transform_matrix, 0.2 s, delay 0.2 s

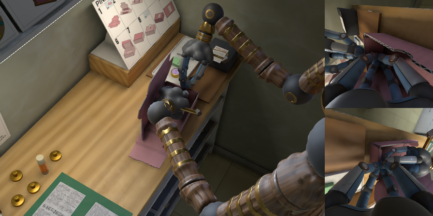R 615 -228 882, 0 55 -83, 55 70 46, 0, tips 0 -8 179, 9 1 179, 2 11 181, -8 2 180. L 624 -184 837, 18 -80 -57, -78 24 -58, 0, tips 0 8 179, 10 0 180, -1 -8 180, -11 1 180. Base. Camera 171 737 1983, 32 -56 -77, -85 -53 4
right matrix: -0.834 0.552 0.000 0.615 0.461 0.695 0.551 -0.228 0.304 0.460 -0.834 0.882; gripper: 0.000; thumb: 0.000 -0.008 0.179; index: 0.009 0.001 0.179; middle: 0.002 0.011 0.181; ring: -0.008 0.002 0.180
left matrix: -0.603 -0.778 0.178 0.624 -0.545 0.238 -0.804 -0.184 0.583 -0.582 -0.567 0.837; gripper: 0.000; thumb: 0.000 0.008 0.179; index: 0.010 0.000 0.180; middle: -0.001 -0.008 0.180; ring: -0.011 0.001 0.180
base: 0.000 0.000 0.000

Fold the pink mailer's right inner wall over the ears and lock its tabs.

right matrix: -0.834 0.552 -0.006 0.613 0.458 0.697 0.552 -0.223 0.309 0.458 -0.834 0.875; thumb: 0.000 0.016 0.163; index: -0.024 0.000 0.154; middle: 0.000 -0.027 0.153; ring: 0.028 0.000 0.153
left matrix: -0.604 -0.777 0.179 0.624 -0.541 0.235 -0.807 -0.190 0.585 -0.584 -0.562 0.841; thumb: 0.000 -0.017 0.162; index: -0.028 0.000 0.152; middle: 0.000 0.027 0.152; ring: 0.023 0.000 0.154
